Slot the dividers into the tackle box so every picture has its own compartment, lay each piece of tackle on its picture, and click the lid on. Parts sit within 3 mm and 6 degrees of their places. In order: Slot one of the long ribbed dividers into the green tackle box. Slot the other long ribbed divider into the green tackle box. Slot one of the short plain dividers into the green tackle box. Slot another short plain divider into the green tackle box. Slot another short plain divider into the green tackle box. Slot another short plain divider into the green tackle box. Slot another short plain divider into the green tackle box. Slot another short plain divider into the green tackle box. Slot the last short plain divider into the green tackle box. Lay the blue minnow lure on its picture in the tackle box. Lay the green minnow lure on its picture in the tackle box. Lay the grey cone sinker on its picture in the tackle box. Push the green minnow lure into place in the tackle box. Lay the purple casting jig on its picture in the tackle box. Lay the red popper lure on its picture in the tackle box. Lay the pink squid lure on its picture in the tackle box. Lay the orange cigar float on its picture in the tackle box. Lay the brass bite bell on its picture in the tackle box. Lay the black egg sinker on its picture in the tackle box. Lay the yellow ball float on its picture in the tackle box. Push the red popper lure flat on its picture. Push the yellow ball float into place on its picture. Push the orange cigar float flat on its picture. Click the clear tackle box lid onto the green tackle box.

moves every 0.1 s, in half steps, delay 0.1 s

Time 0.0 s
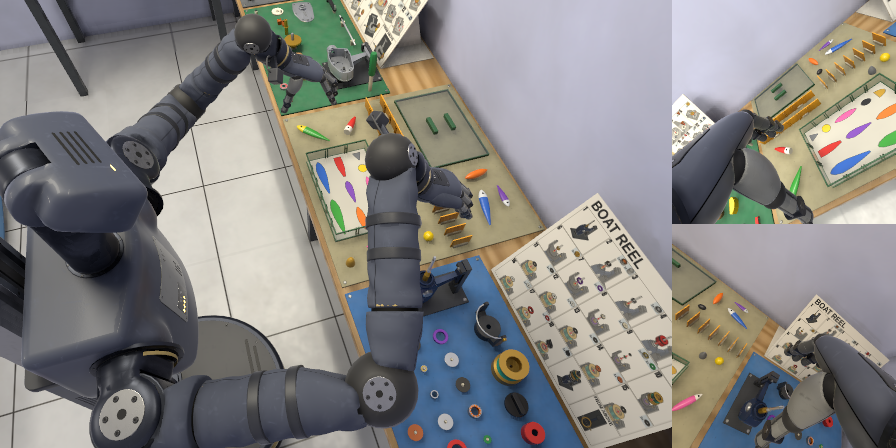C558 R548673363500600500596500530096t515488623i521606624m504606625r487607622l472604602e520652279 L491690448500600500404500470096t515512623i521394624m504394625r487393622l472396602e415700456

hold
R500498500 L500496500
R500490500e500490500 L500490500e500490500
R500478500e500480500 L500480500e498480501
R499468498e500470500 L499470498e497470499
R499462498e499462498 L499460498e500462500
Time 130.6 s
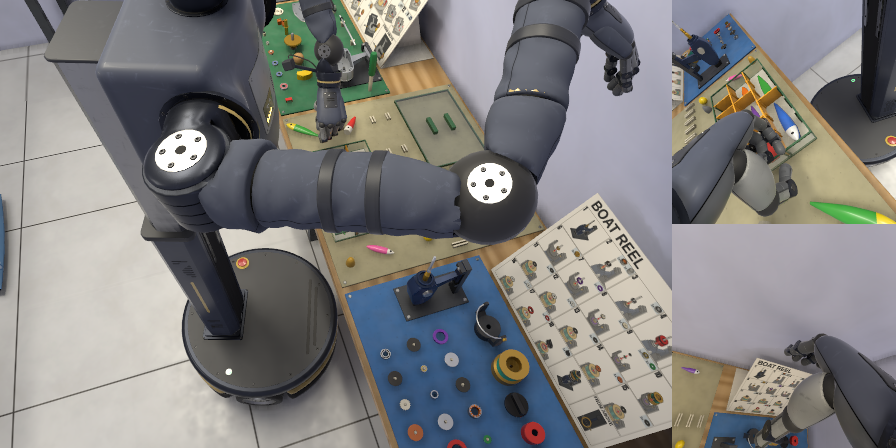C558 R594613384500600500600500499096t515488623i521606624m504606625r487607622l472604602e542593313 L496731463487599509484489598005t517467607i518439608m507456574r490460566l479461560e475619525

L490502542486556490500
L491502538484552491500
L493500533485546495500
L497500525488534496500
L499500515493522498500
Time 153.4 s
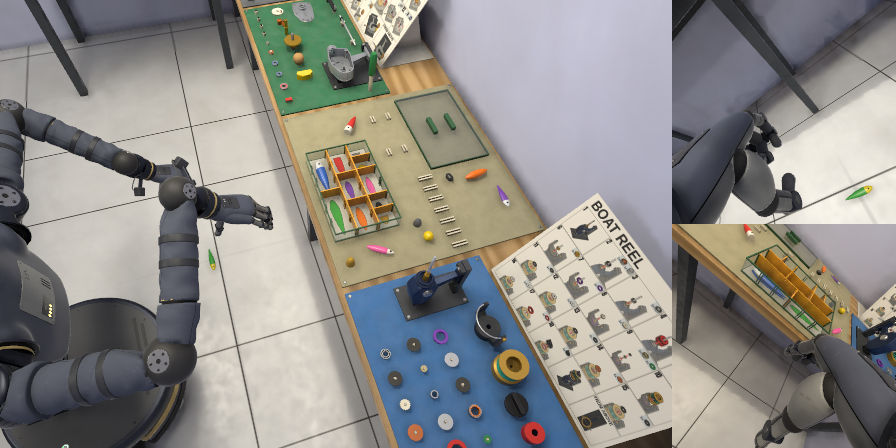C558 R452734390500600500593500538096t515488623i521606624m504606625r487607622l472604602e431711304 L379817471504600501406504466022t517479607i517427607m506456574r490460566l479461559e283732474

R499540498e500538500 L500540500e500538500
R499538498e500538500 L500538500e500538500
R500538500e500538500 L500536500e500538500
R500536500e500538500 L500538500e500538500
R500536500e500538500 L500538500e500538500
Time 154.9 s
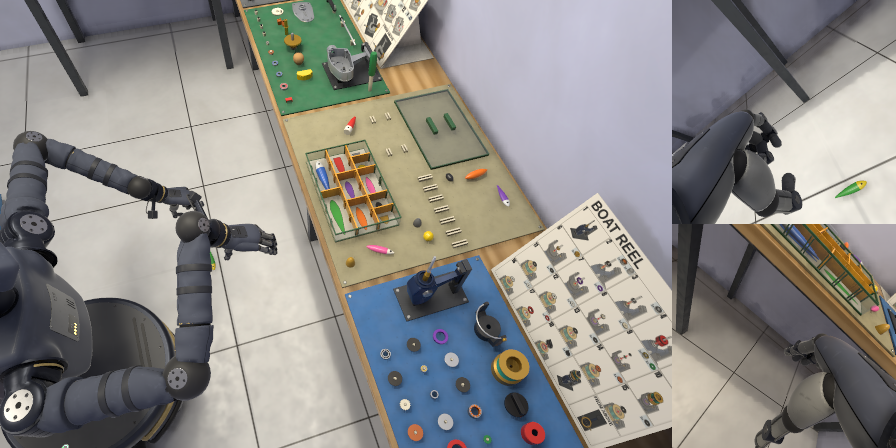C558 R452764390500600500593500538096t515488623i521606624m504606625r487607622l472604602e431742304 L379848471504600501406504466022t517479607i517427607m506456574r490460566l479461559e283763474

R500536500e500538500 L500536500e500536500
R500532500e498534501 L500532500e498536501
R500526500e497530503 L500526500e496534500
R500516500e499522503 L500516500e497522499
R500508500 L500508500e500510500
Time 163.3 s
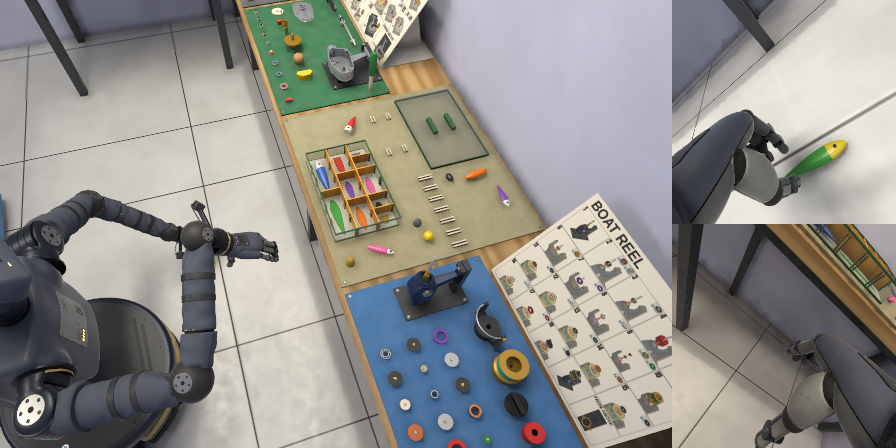C558 R452773390500600500593500538096t515488623i521606624m504606625r487607622l472604602e431753304 L378927478503600501406503466018t515476624i515431626m507456574r490460566l478461559e304819461

L496494512
hold
L500498500
hold
hold
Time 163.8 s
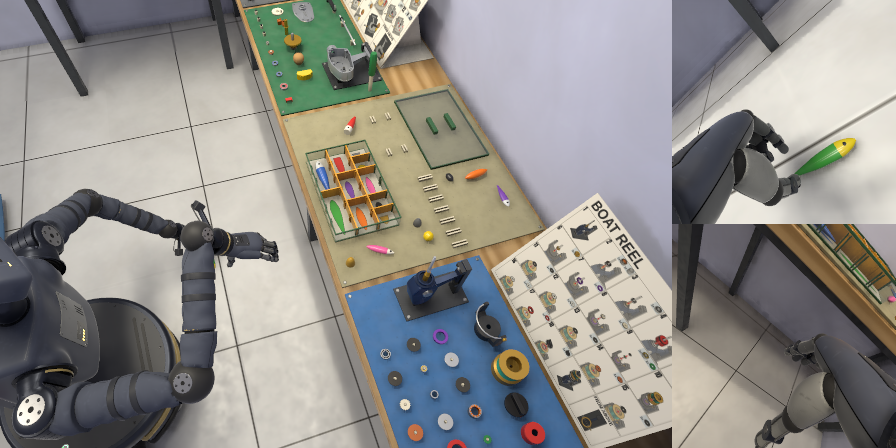C558 R452773390500600500593500538096t515488623i521606624m504606625r487607622l472604602e431753304 L377926480504600502406504466018t515476624i515431626m507456574r490460566l478461559e302818462

Li500499500
Lt500505501i499492501
L500500500t500517502i499480501
Lt500528500i500472499
Lt500530498i501473497
Lt500521497i501482497
hold
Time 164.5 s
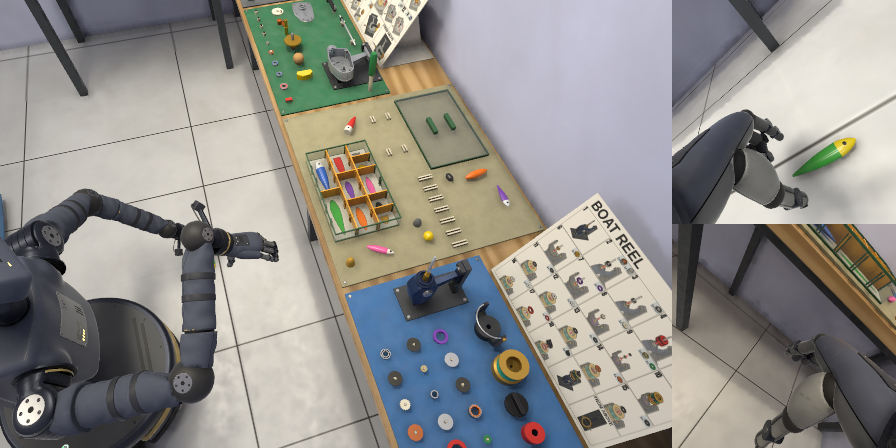C558 R452773390500600500593500538096t515488623i521606624m504606625r487607622l472604602e431753304 L377926480504600502406504466063t515506625i515399625m507456574r490460566l478461559e302818462

hold
hold
Lt500495501i500505501
Lt500486501i500512501
Lt500485500i500512501
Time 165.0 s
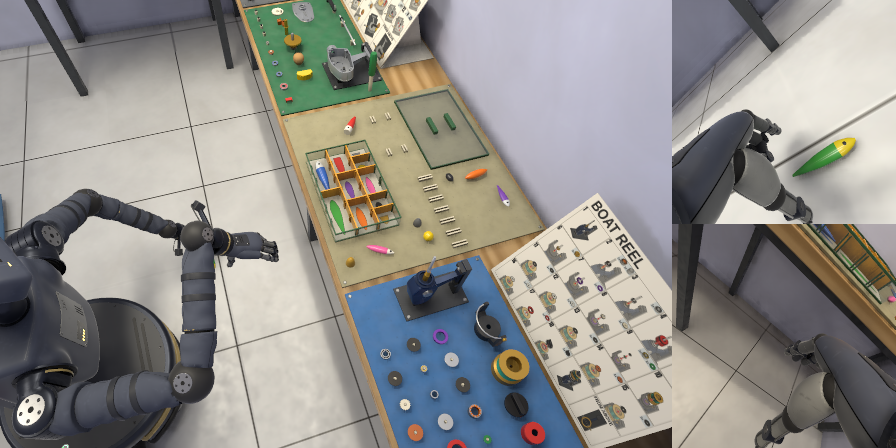C558 R452773390500600500593500538096t515488623i521606624m504606625r487607622l472604602e431753304 L377926480504600502406504466063t515507624i515401626m507456574r490460566l478461559e302818462

Lt500487496i500509499
Lt500490490i500510490
Lt501488484i500512484
Lt501490486i501511484
Lt501488491i501509490
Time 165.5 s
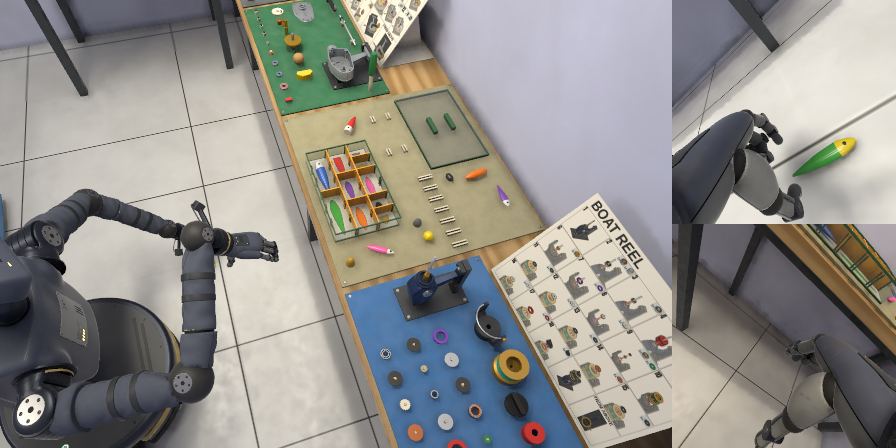C558 R452773390500600500593500538096t515488623i521606624m504606625r487607622l472604602e431753304 L377926480504600502406504466034t516487612i515420614m507456574r490460566l478461559e302818462

Lt501489497i501510497
Lt501488499i501510499
Lt500498499i501503499
Lt499506500i500500499
Lt500499500i500503500
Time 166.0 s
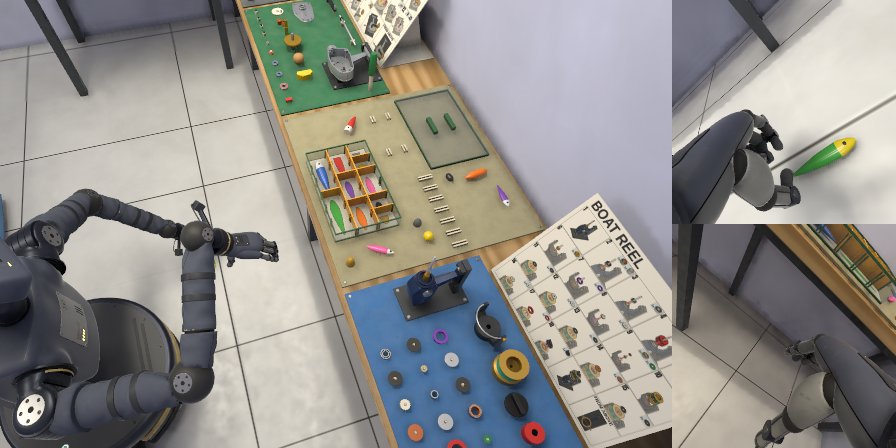C558 R452773390500600500593500538096t515488623i521606624m504606625r487607622l472604602e431753304 L377926480504600502406504466015t517474606i517431607m507456574r490460566l478461559e302818462

Lt500498499i501507499r500499499l501499500
Lt500501500i500500501r500499500
Lt501497500i500501501
Lt500497500i500503500
Lt501487496i502513495m500500498r500500498l500500498
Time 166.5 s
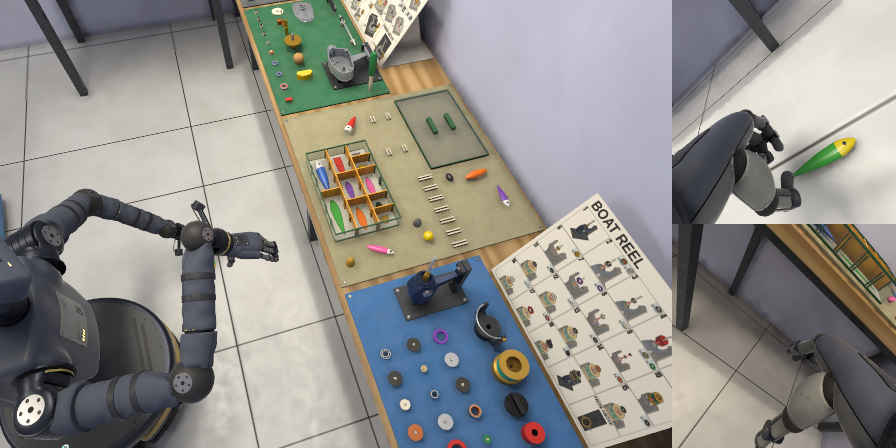C558 R452773390500600500593500538096t515488623i521606624m504606625r487607622l472604602e431753304 L377926480504600502406504466015t517475606i517434608m507456574r490459566l479461559e302818462

Lt500497500i500501500m499500500r500501500l500501500
Li499497501
Lt500504502i499493503l500500501
Lm500500501
hold
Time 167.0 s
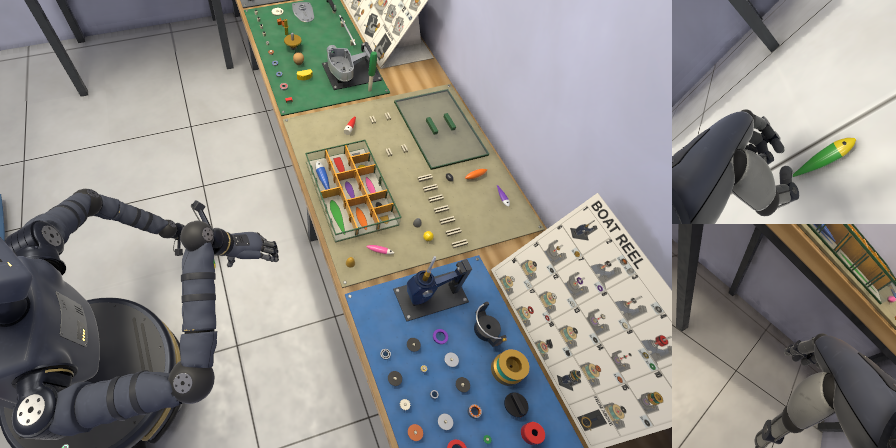C558 R452773390500600500593500538096t515488623i521606624m504606625r487607622l472604602e431753304 L377926480504600502406504466010t517471606i518435608m506456574r490460566l479461559e302818462

hold
L500514500
L502530499
L502544499499502503500
L500548500
L500544500
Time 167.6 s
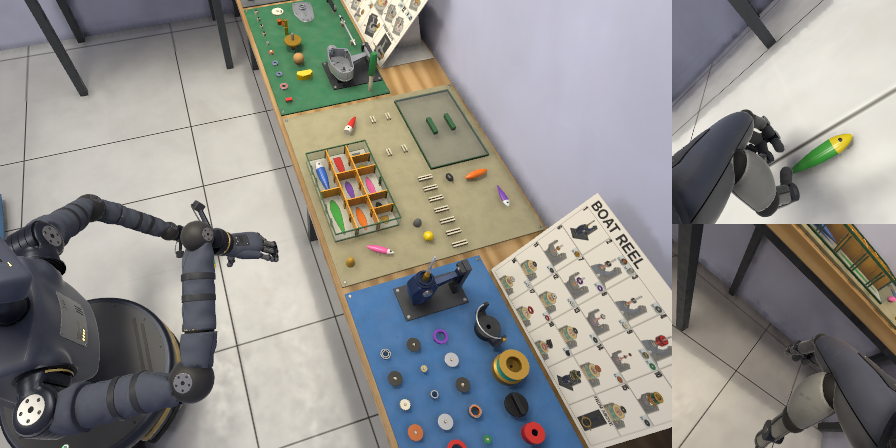C558 R452773390500600500593500538096t515488623i521606624m504606625r487607622l472604602e431753304 L377932480503600501406503466010t517471606i518435608m506456574r490460566l479461559e305823458

L499536498
L500524500
L500514500
hold
hold
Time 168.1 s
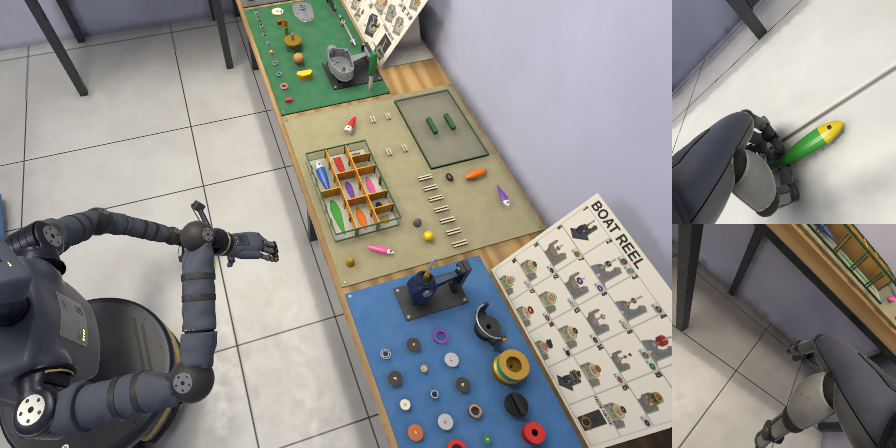C558 R452773390500600500593500538096t515488623i521606624m504606625r487607622l472604602e431753304 L377940480503600501406503467010t517471606i518435608m506456574r490460566l479461559e309830451

L500500500
hold
hold
L500502500
L500504500
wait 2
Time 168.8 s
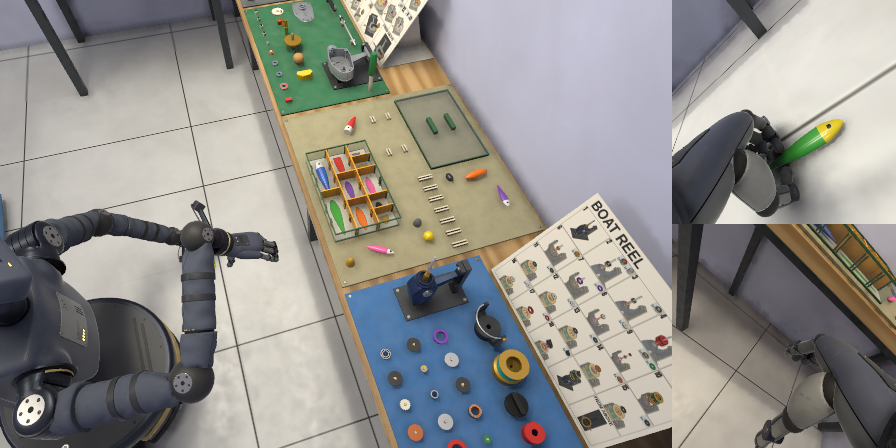C558 R452773390500600500593500538096t515488623i521606624m504606625r487607622l472604602e431753304 L377941480503600501406503467010t517471606i518435608m506456574r490460566l479461559e309831451

Lt500496500i500504500
Lt500495500i500505500
hold
Li500505500
Li500505500
Lt500499500
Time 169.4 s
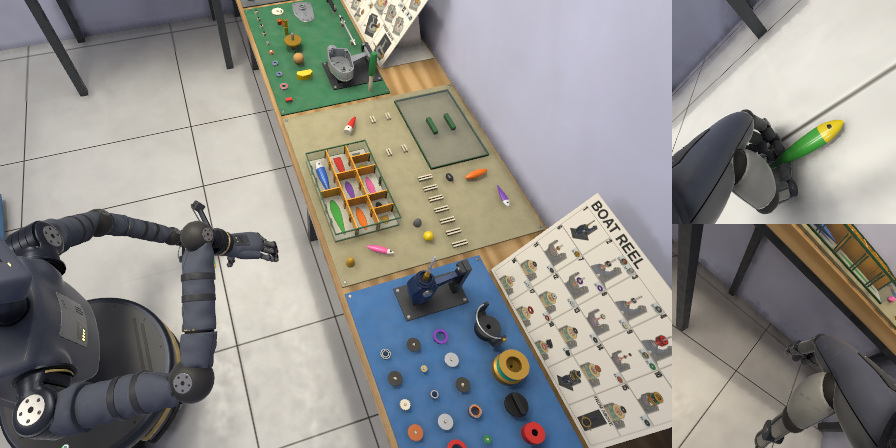C558 R452773390500600500593500538096t515488623i521606624m504606625r487607622l472604602e431753304 L377941480503600501406503467003t517466606i518440608m506457574r490460566l479461559e309831451

Lt500501500i500501500
Lt501499499i501502499m500500499r500499499l500500499
Lt501497498i501504498m500500497r500500497l500500497
Ll501500497
Lt500496498i500505498m500500497r500500497
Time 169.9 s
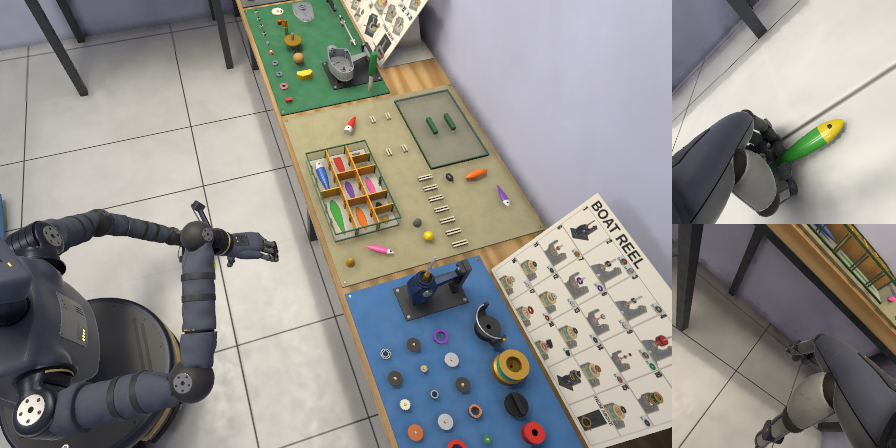C558 R452773390500600500593500538096t515488623i521606624m504606625r487607622l472604602e431753304 L377941480503600501406503467002t518466606i519442607m506456572r490460564l479461558e309831451

L500502500t500498499i500503499m500500497r500500497l501499498
Lt500499500i500502500m500500497l500500498
Lm500500497r499499498l500499498
L498500501t500498500
L498496501t500498499i500502499m500500498l500499499
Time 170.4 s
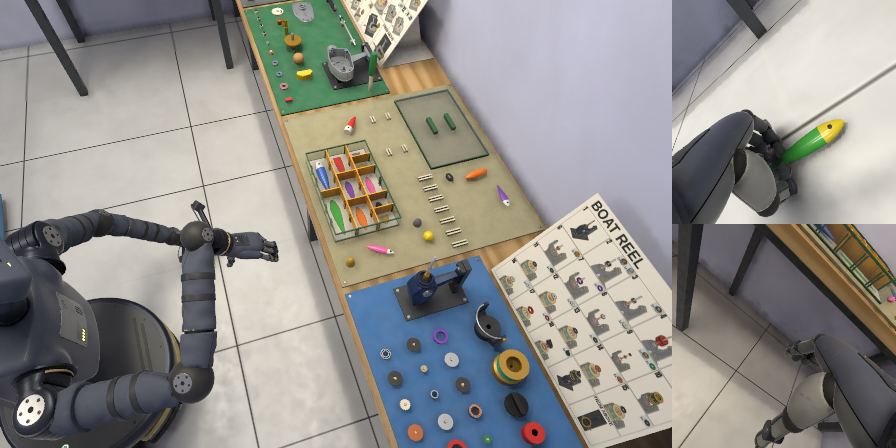C558 R451773390500600500593500538096t515488623i521606624m504606625r487607622l472604602e431753304 L377941480503600501406503467001t518466606i518443607m506456568r490460560l479460554e309831450

L500494500t500497499i500503499r500499498
L500492500t500498499m500499498l500500499
L500488500t500499499i500502499m500499500r500499499
L501484502m500500501r500500501l500500501
L503478501
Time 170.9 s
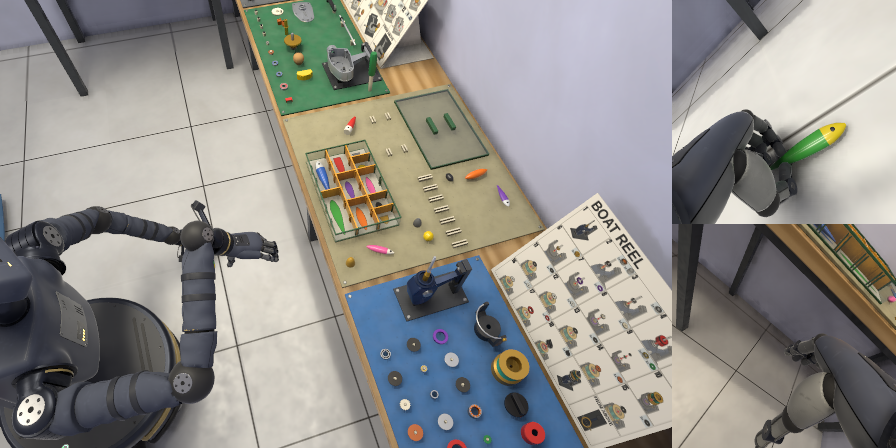C558 R452773390500600500593500538096t515488623i521606624m504606625r487607622l472604602e431753304 L377939480503600501406503467002t518466606i518442608m506456566r490459559l478459553e308829452

L500476500t500498499i500503499
L500482500m500500501
Lt500498500
hold
hold
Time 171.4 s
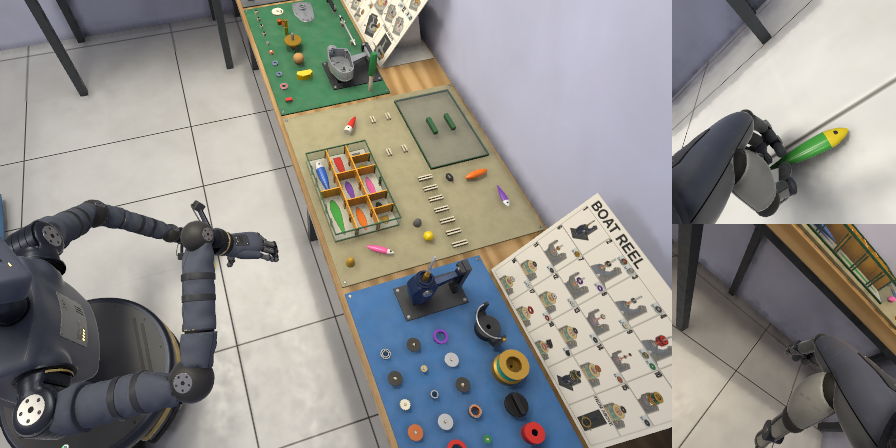C558 R452773390500600500593500538096t515488623i521606624m504606625r487607622l472604602e431753304 L377935480503600501406503467001t517466606i518443608m506456568r490459560l478459554e306825456

hold
hold
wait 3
L500512500
L500522500
L500524500
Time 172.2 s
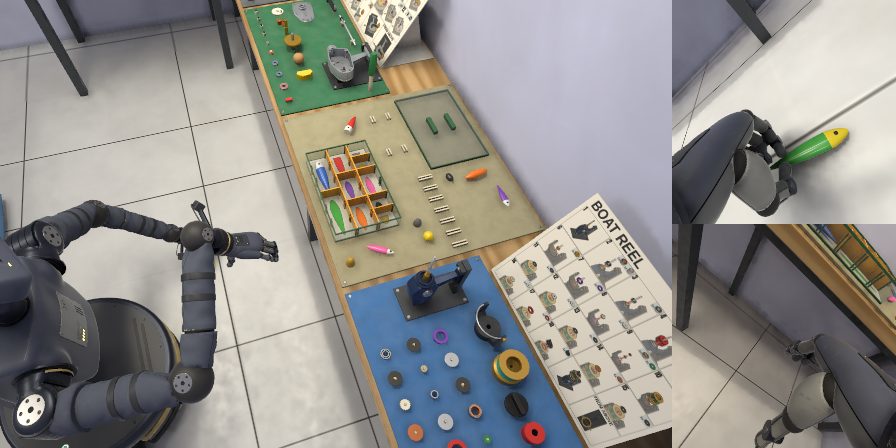C558 R452773390500600500593500538096t515488623i521606624m504606625r487607622l472604602e431753304 L377937480503600501406503467001t517466606i518443608m506456568r490459560l478459554e307828454

L500516500
L500510500
L500506500
hold
hold
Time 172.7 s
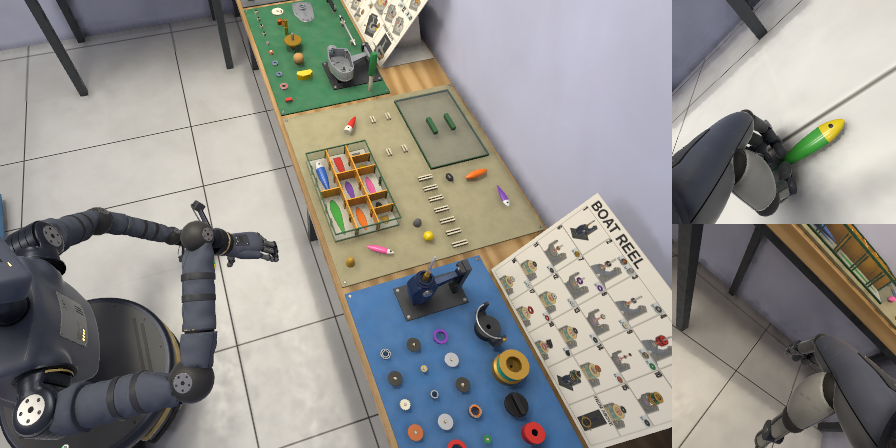C558 R452773390500600500593500538096t515488623i521606624m504606625r487607622l472604602e431753304 L377940480503600501406503467000t518465606i519444608m506456568r490459560l478459554e309830451

hold
Li500501499
Lt501500500i500501500
Lt500502500i500498500
Lt500504501i500497500
Lt500505501i500495500
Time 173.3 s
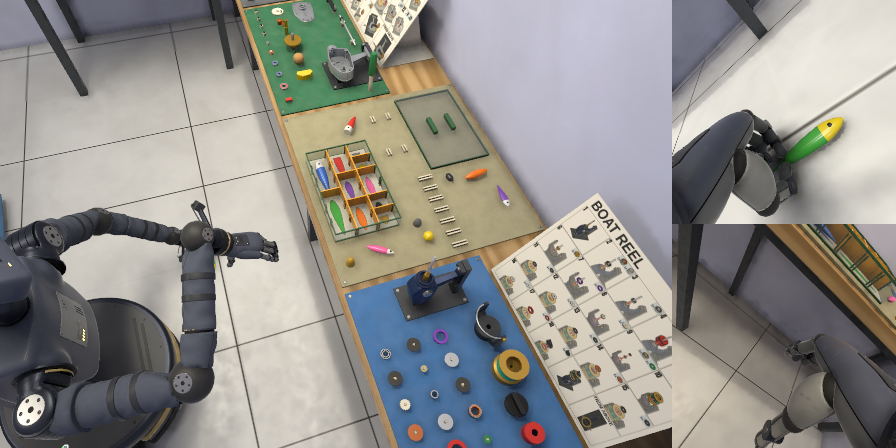C558 R452773390500600500593500538096t515488623i521606624m504606625r487607622l472604602e431753304 L377940480503600501406503467002t518466606i519443608m506456568r490459560l478459554e309830451

Lt500507501i499492500m500500502r500500502l500500502
Lt500504500i499493500m500500504r500501503
Lm500500505r500502503
Lm500500504r500501503l500500502
Lt500500499
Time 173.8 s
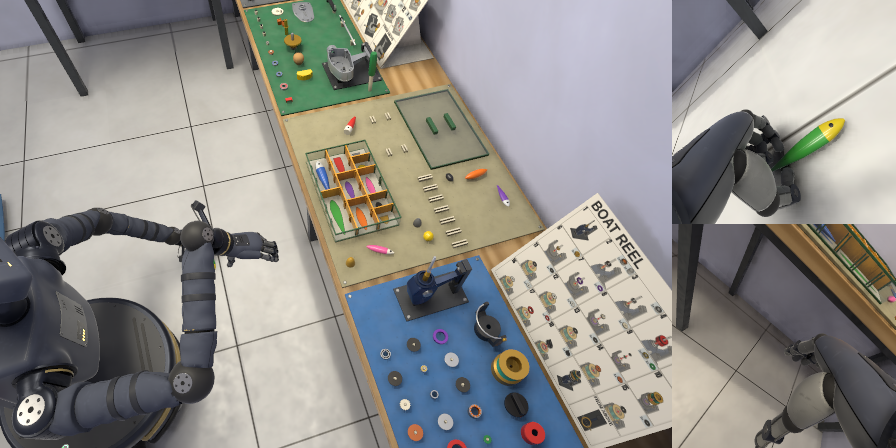C558 R452773390500600500593500538096t515488623i521606624m504606625r487607622l472604602e431753304 L377940480503600501406503467013t518473607i518434608m506456572r490460563l478459556e309830451

Lr500500502
Lm500500501r500500502
Ll501502502
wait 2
L502502489500496500500
L505502479499494498500
L504504483
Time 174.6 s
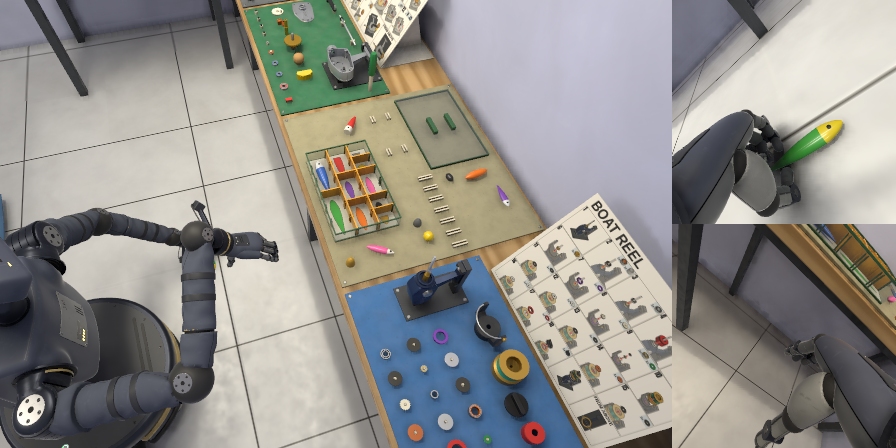C558 R452773390500600500593500538096t515488623i521606624m504606625r487607622l472604602e431753304 L378940478503600501406503465012t518472606i518434608m506456574r490460566l479461560e309830451

L502506495500498500500
hold
hold
Lt500496500i500504500
Li500505500
hold
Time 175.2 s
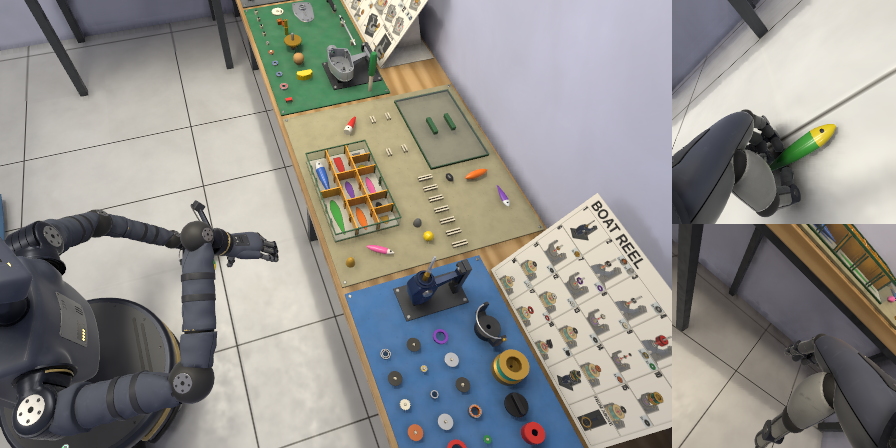C558 R451773390500600500593500538096t515488623i521606624m504606625r487607622l472604602e431753304 L378941477503600501407503463011t518472606i518435608m506456574r490460566l479461560e308831450

Lt500497500i501505500
Li501505500
Lt500498500
Lt500501500i499500500
Lt500499499i500502499m500500499r500499499l500500499
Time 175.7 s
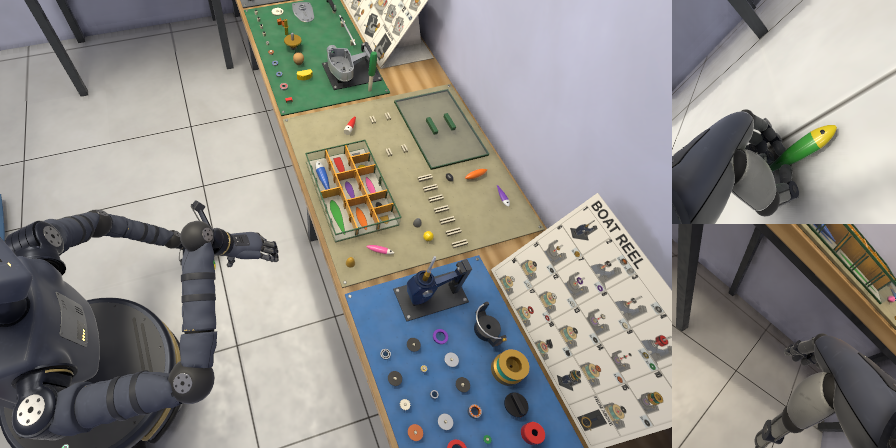C558 R452773390500600500593500538096t515488623i521606624m504606625r487607622l472604602e431753304 L378941477503600501407503463005t517469606i519440608m506456574r490460566l479461560e308831450

Lt501496498i501504497m500500497r500500497l501500497
Lt501494498i501506497
Lm500500497r500500497
Lt500495498i501506498m500500497r500500497l501500497
Lt500495498i501506498m500500497r500500497
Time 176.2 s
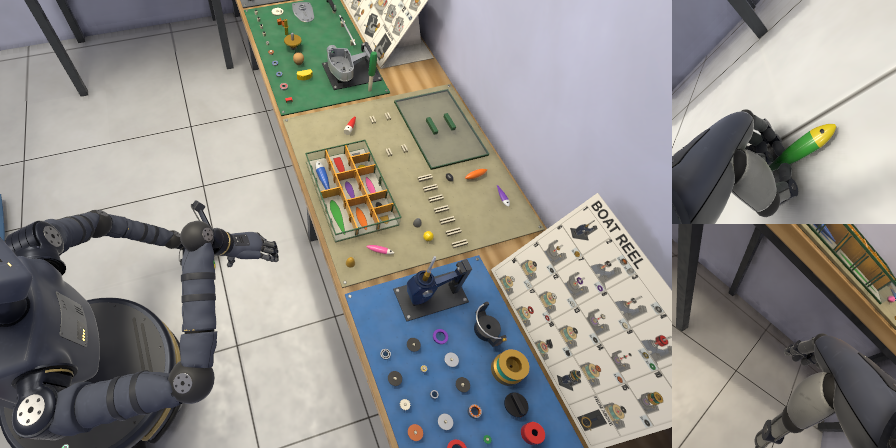C558 R452773390500600500593500538096t515488623i521606624m504606625r487607622l472604602e431753304 L378941477503600501407503464003t518467605i518441607m506456570r490460562l479461556e308831450

Lt500495498i501507498m500500497r500500497
Lm500500497r500500497l500500498
hold
Lm500500497r500499497l500499498
hold
hold
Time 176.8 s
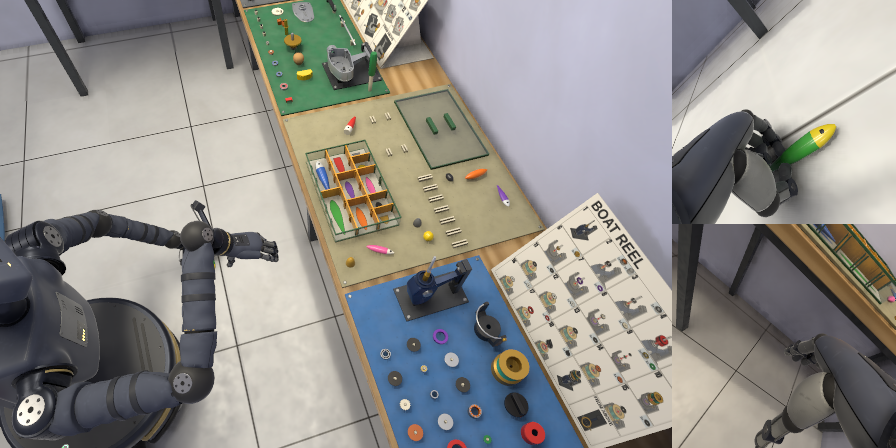C558 R451773390500600500593500538096t515488623i521606624m504606625r487607622l472604602e431753304 L378941477503600501407503464003t518467606i518442607m506456565r491460558l479460552e308831450

L500500500m500499498r499499499l500499499
L500498500
L500494500i501506498r499499499
L500490500t500498499i501504498r500498499l500499499
L501486502t500499499i500503498m500500501r500498500l500499500
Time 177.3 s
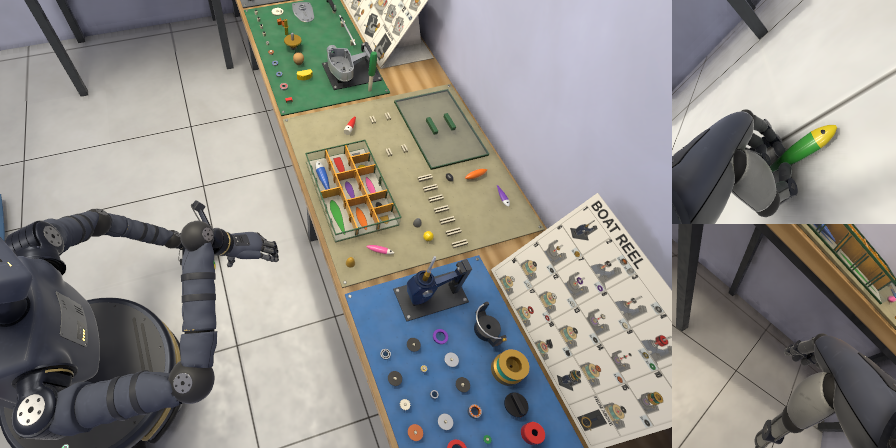C558 R452773390500600500593500538096t515488623i521606624m504606625r487607622l472604602e431753304 L378940477503600501407503464002t518466606i518442608m506455563r490459557l479459551e308831451

L501482502m500500502r500499501l500500501
L500474500r500500502
L500468500m500500502l500501502
L500478500
hold
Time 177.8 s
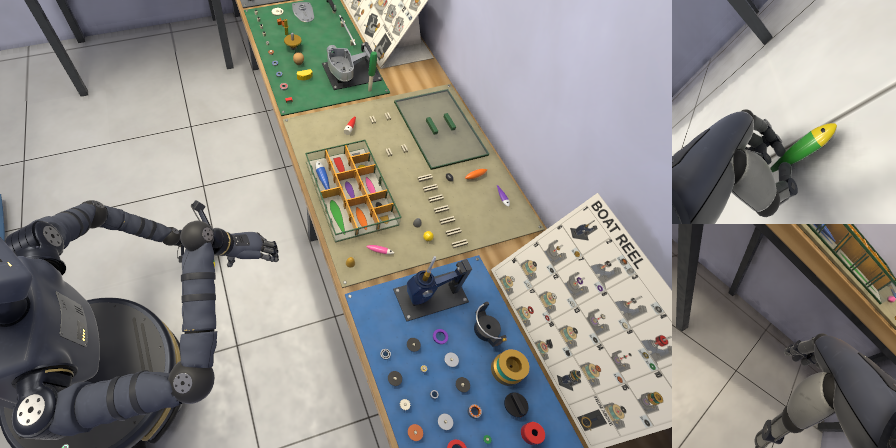C558 R452773390500600500593500538096t515488623i521606624m504606625r487607622l472604602e431753304 L378934477503600501407503464003t518466606i518442608m506455565r490458558l478459553e305826456

hold
hold
L500486500
L500470500
L501450502
L500434500e485438544
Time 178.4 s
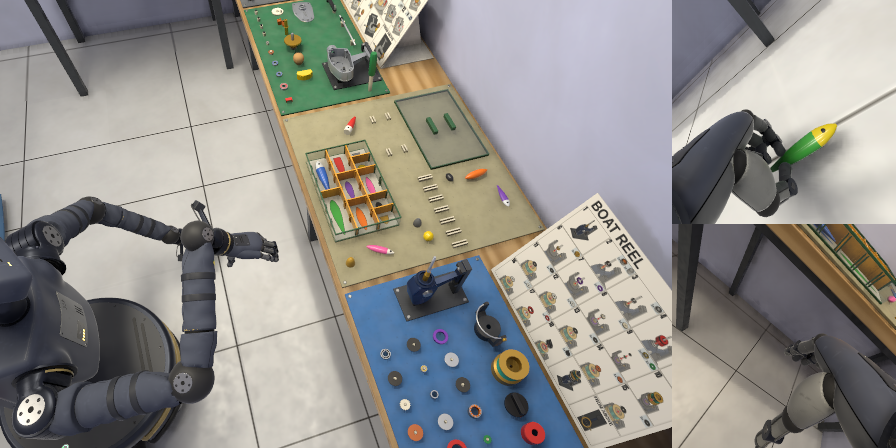C558 R452773390500600500593500538096t515488623i521606624m504606625r487607622l472604602e431753304 L378931477503600501407503464003t518466606i518442608m506455566r490458558l478460553e303822459

L500414500l501500500e482422549
L500400500e479414546
L498396501t500498499i501504498e479414540
L497398499t500497499m500500499r500500499l500499499e479416534
L499398498t500497498i501505498m500500498r500499498l500499498
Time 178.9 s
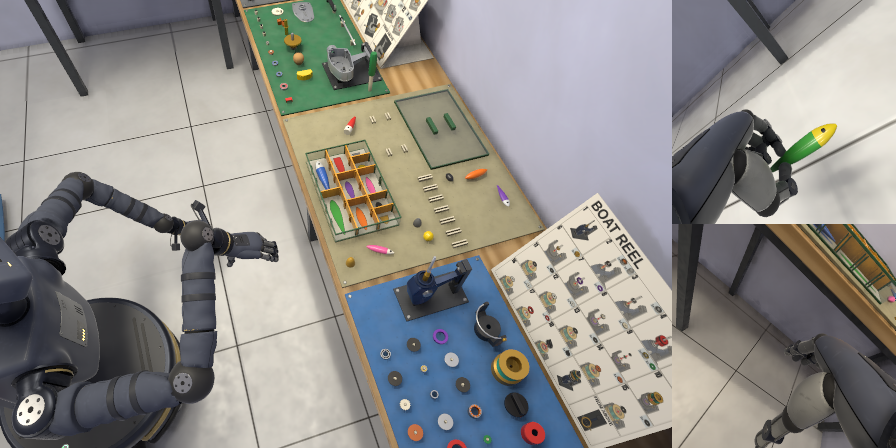C558 R452773390500600500593500538096t515488623i521606624m504606625r487607622l472604602e431752304 L378907477503600501407504463003t518466606i518442607m506455566r490458558l479459553e298803470

L500396500t500496498
L500394500t500495497i501506497m500500498
L500398500
L500412500t500493497i501508496
L500428500
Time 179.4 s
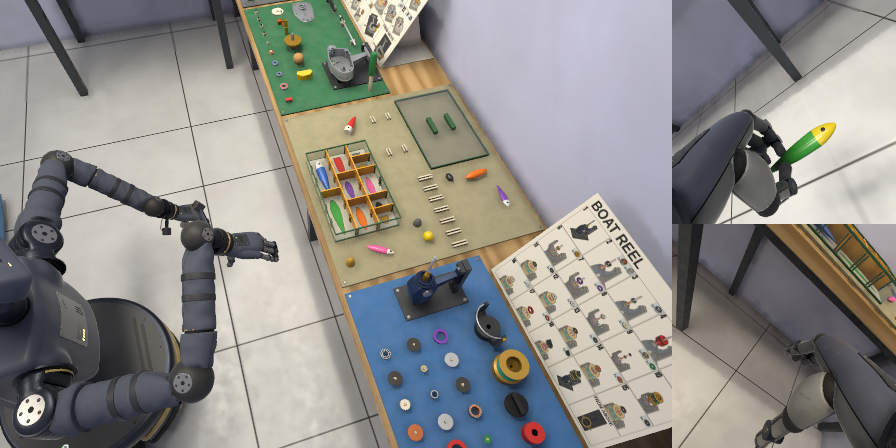C558 R452773390500600500593500538096t515488623i521606624m504606625r487607622l472604602e431753305 L378880477503600501407504463002t518466606i518442608m506455563r490457557l478458551e290783475

L500450500t500495498i501507497
L500468500t500497499i501505498
L500484500i501504498m500500501
Lm500500502r500501501l500500501
hold
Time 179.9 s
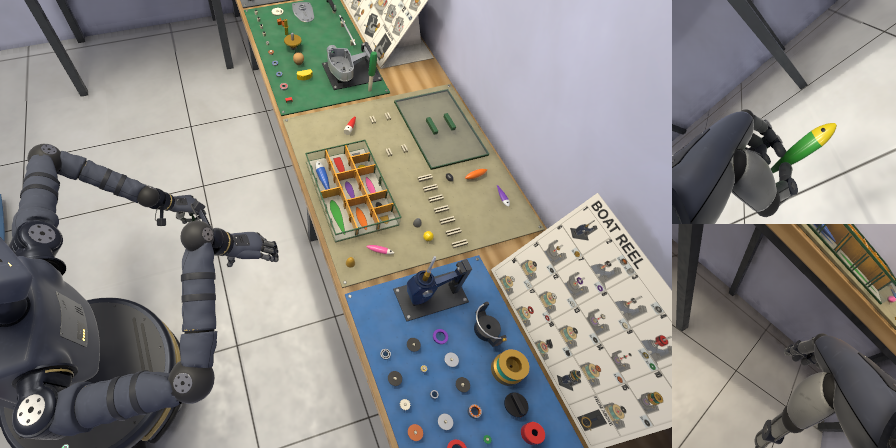C558 R452773390500600500593500538096t515488623i521606624m504606625r487607622l472604602e431753305 L378867477503600501407503464002t518466606i518443608m506455563r490457556l478458551e286777474

Lm500500502r500501502l500501502
hold
R500496500 L500496500
R500488500e500488500 L500490500e502488499
R500480500e500478500 L500480500e503478501
R499472498e500472500 L500472500e503470501
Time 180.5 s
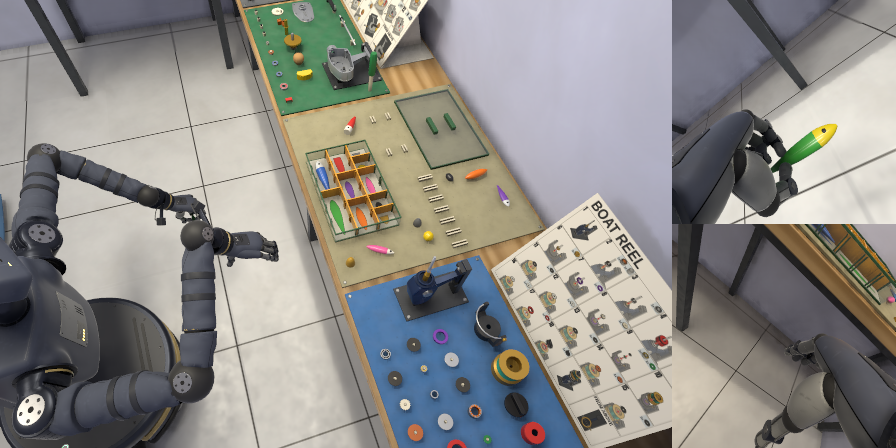C558 R452772390500600500593500538096t515488623i521606624m504606625r487607622l472604602e431752305 L378866477503600501407503464002t518466606i519443608m506455566r490458559l478459553e285776474

R500468500e500468500 L500466500e500468500
R500458500e500460500 L500458500e497462499
R500452500e498454501 L499452498e497456499
R500450500e498456501 L500450500e497456499
R500456500e500460500 L500456500e497460499
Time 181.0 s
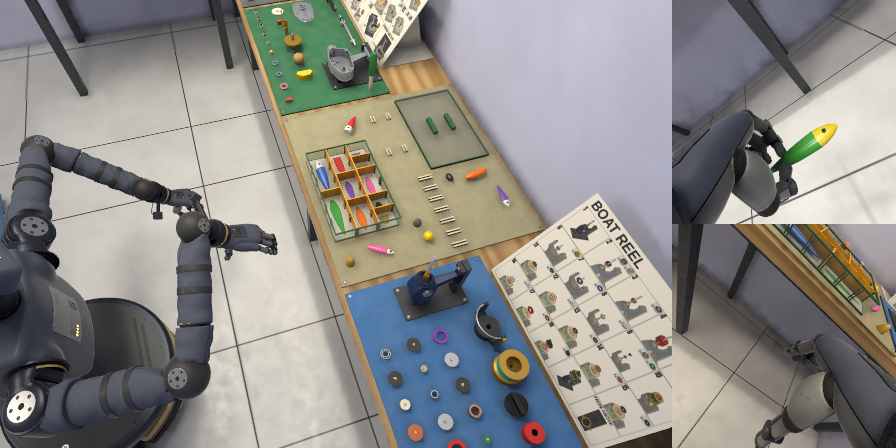C558 R452762390500600500593500538096t515488623i521606624m504606625r487607622l472604602e431742305 L378856477503600501407503464002t518466606i519443608m506455566r490458559l478459553e285766474

R500458500e500458500 L500460500e500460500
R499460498e500458500 L500460500e502458499
R499458498e500458500 L500458500e500458500
R500460500e500460500 L500460500e500460500
R500460500e500460500 L500460500e500460500
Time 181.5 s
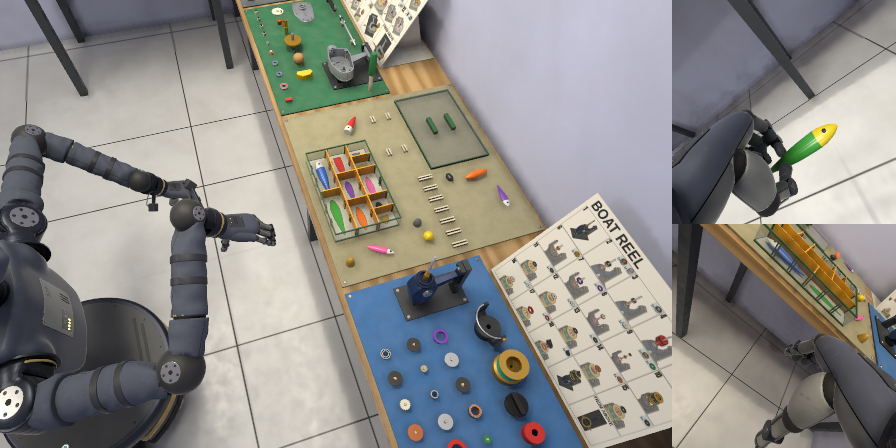C558 R452751390500600500593500538096t515488623i521606624m504606625r487607622l472604602e430731305 L378845477503600501407503464002t518466606i519443608m506455566r490458559l478459553e285755474

R500462500e500460500 L500460500e500460500
R500462500e500462500 L500460500e500460500
R500462500e500462500 L500462500e500462500
R500460500e500462500 L500462500e500462500
R500460500e500460500 L500462500e500460500
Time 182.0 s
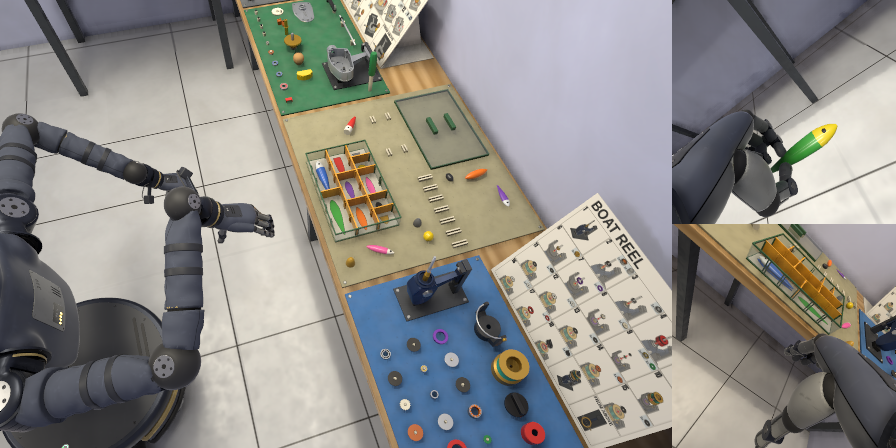C558 R452740390500600500593500538096t515488623i521606624m504606625r487607622l472604602e430720305 L378834477503600501407503464002t518466606i519443608m506455566r490458559l478459553e285744474

R499458498e500458500 L500456500e500458500
R499458498e500460500 L500456500e500458500
R500458500e500460500 L500458500e500460500
R500462500e500460500 L499462498e500462500
R500462500e500462500 L499464498e500462500
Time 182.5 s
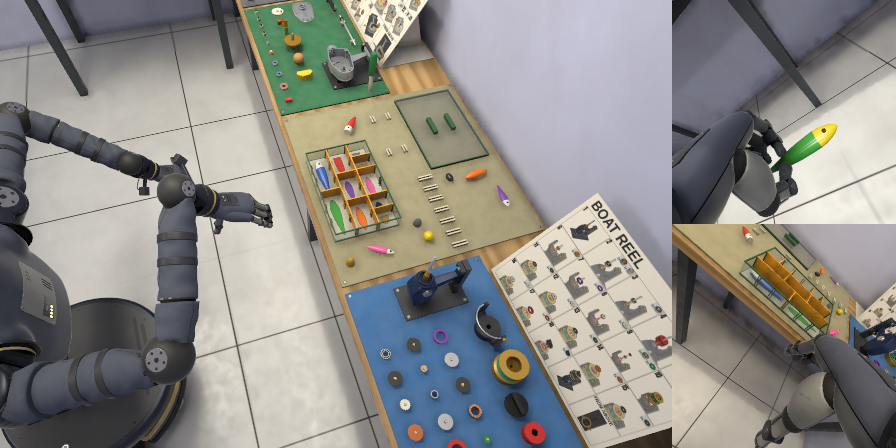C558 R452729390500600500593500538096t515488623i521606624m504606625r487607622l472604602e430709305 L378823477503600501407503464002t518466606i519443608m506455566r490458559l478459553e285733474

R500462500e500462500 L502462499e500462500
R500462500e500462500 L502460499e500462500
R500462500e500462500 L500462500e500462500
R499460498e500462500 L500460500e500460500
R499462498e500462500 L500462500e500460500
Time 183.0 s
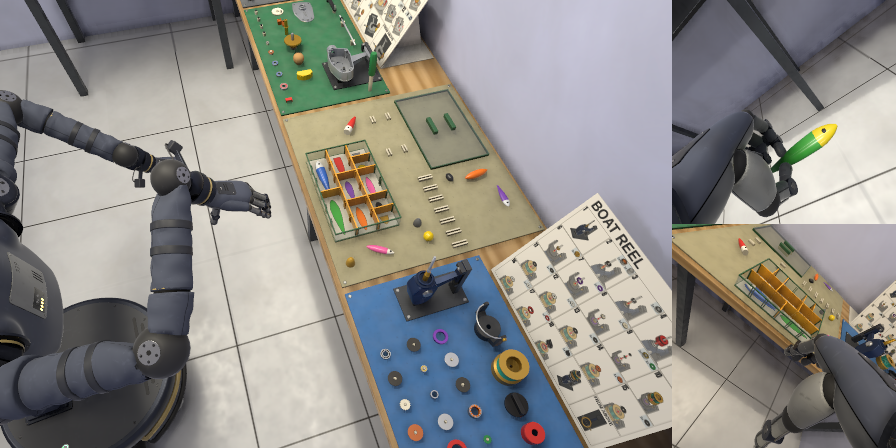C558 R452718390500600500593500538096t515488623i521606624m504606625r487607622l472604602e430697305 L378812477503600501407503464002t518466606i519443608m506455566r490458559l478459553e285721474

R500462500e500462500 L500462500e500462500
R500462500e500462500 L500462500e500462500
R500462500e500460500 L500460500e500462500
R500464500e500462500 L500462500e500462500
R500462500e500462500 L499464498e500462500
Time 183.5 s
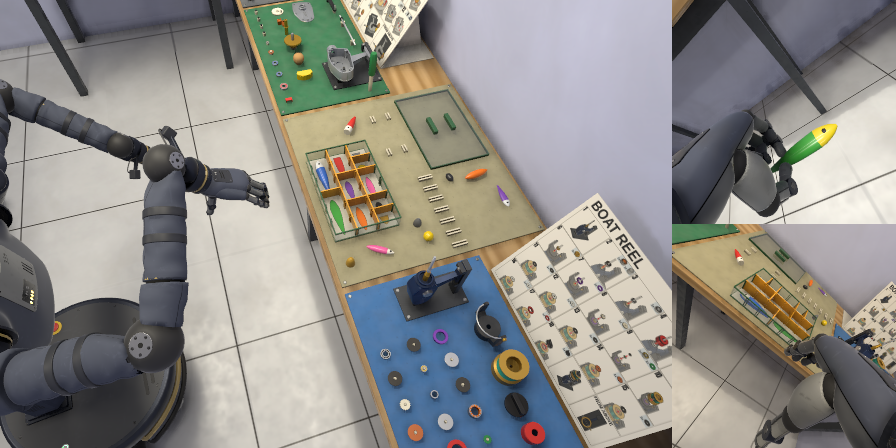C558 R452709390500600500593500538096t515488623i521606624m504606625r487607622l472604602e430688305 L378802477503600501407503464002t518466606i519443608m506455566r490458559l478459553e285713474

R500460500e500462500 L500462500e500462500
R499460498e500462500 L500460500e500460500
R499460498e500462500 L500460500e500460500
R500466500e502464499 L500464500e500464500
R500472500e502466499 L500472500e504466500
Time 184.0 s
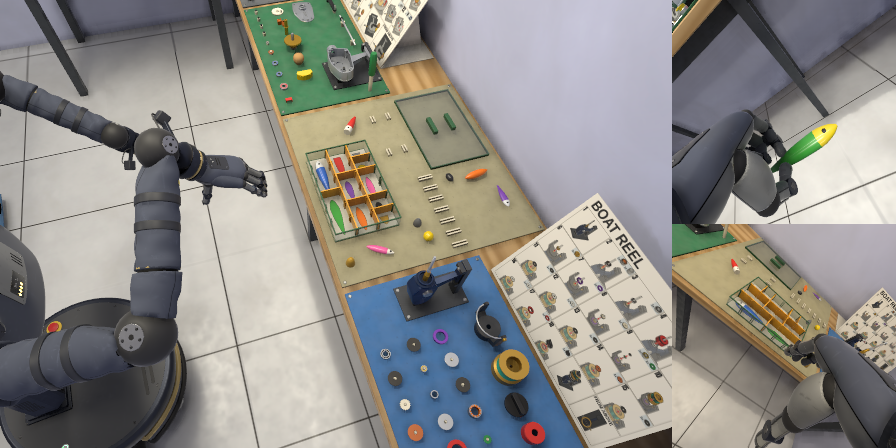C558 R452698390500600500593500538096t515488623i521606624m504606625r487607622l472604602e430678305 L378792477503600501407503464002t518466606i519443608m506455566r490458559l478459553e285702474

R500482500e501476497 L497482499e504474500
R500490500 L500488500e502486499
hold
hold
hold
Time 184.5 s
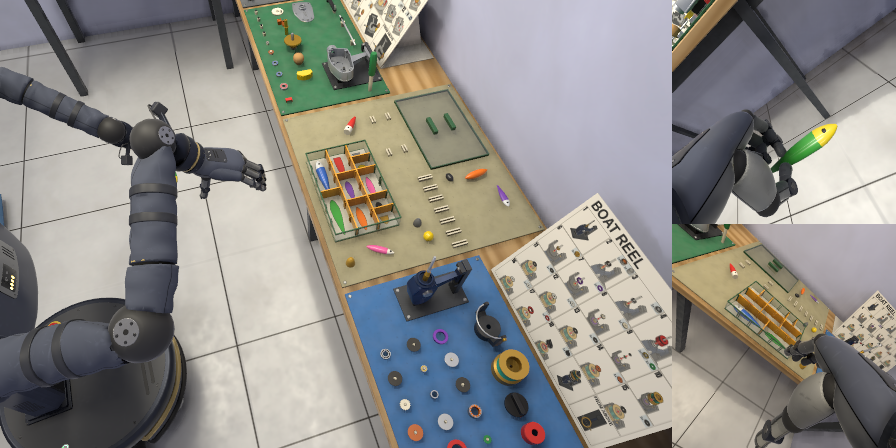C558 R452694390500600500593500538096t515488623i521606624m504606625r487607622l472604602e431673304 L378788477503600501407503464002t518466606i519443608m506455566r490458559l478459553e286697474

hold
R500496500 L500496500
R500492500 L500492500
R499486498e500488500 L500486500e500486500
R499478498e500478500 L500478500e502476499
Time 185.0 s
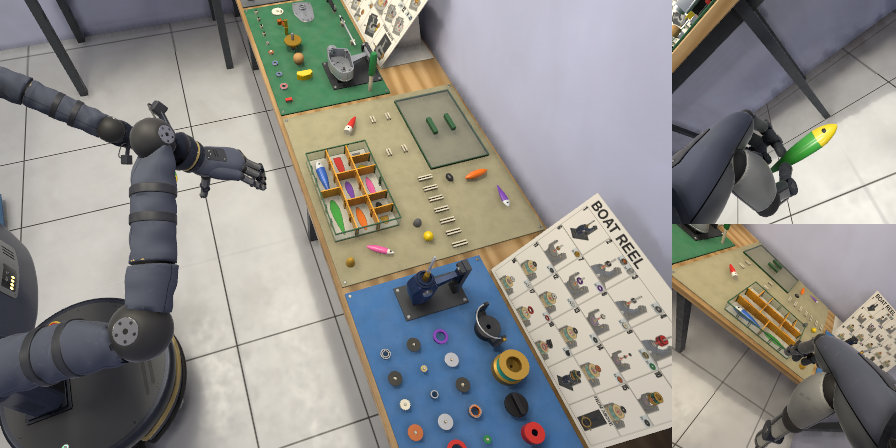C558 R452693390500600500593500538096t515488623i521606624m504606625r487607622l472604602e431672305 L378787477503600501407503464002t518466606i519443608m506455566r490458559l478459553e286697474

R499470498e500470500 L500468500e502468499
R500464500e500464500 L499464498e500464500
R500456500e500458500 L500456500e498458501
R500450500e499454503 L500450500e497456499
R500448500e499454503 L500448500e496454500
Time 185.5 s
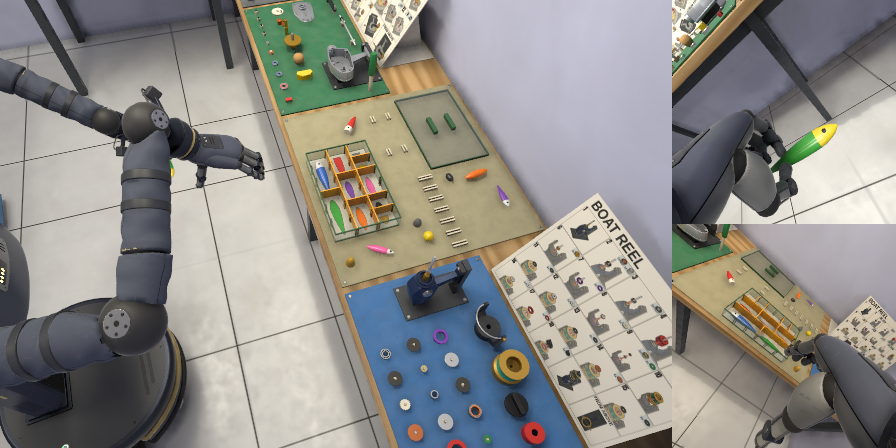C558 R452682390500600500593500538096t515488623i521606624m504606625r487607622l472604602e431661305 L378776477503600501407503464002t518466606i519443608m506455566r490458559l478459553e285686474

R499452498e498454501 L499452498e498456501
R499460498e500460500 L500460500e500462500
R500462500e500462500 L500462500e500464500
R500462500e500462500 L499464498e500462500
R500464500e500462500 L502462499e502462499
